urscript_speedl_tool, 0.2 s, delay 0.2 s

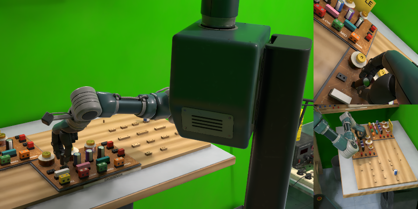R -242 641 1214, 0 100 0, -62 0 79, 14, tips 15 32 124, 24 61 125, 6 61 125, -11 43 56, -22 42 51. Base. Camera 705, 2 36 93, 100 -4 0

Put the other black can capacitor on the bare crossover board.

speedl(in_tool([-0.005, 0.002, 0.015, -0.02, -0.01, 0.02]), a=5)
rq_move(255)
set_thumb([0.000, 0.000, 0.000])
set_index([0.000, 0.000, 0.000])
set_middle([0.000, 0.000, 0.000])
set_ring([0.000, 0.000, 0.000])
set_little([0.000, 0.000, 0.000])
set_base([0.000, 0.000, 0.00])
